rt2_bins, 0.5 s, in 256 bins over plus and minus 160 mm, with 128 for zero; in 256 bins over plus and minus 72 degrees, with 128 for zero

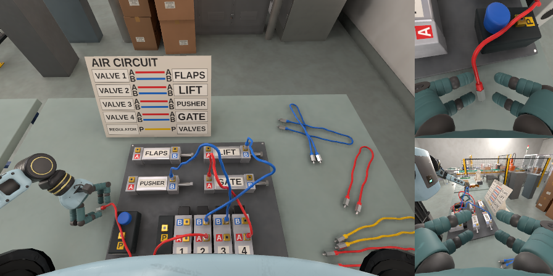R 341 -434 1215, 23 96 -18, 97 -24 0, 33, tips 19 -25 110, 19 25 109, -19 25 109, -19 -25 109. L 261 323 845, -28 -49 -83, -96 23 19, 27, tips 19 22 108, 19 -21 108, -19 -21 108, -19 21 108. Base. Head 0 57. Camera 121 -1 1479, 54 0 -84, 0 -100 0

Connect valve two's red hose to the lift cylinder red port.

0 128 128 128 128 128 128 179 128 128 128 128 128 128 128 128 128 128 128 128 129 125 128 122 132 128 186 128 132 130 128 124 130 128 123 130 128 134 131 128 128 128 128 128
